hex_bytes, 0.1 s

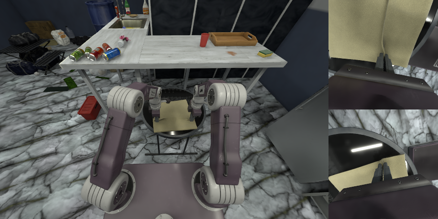R 198 653 458, 0 100 0, 5 0 -100, 6. L -52 652 449, 0 100 0, 5 0 -100, 4. Camera 1225, 0 77 64, 100 0 0

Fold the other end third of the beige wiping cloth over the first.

7FF82A76C800800800FFF800826767800800800F0F
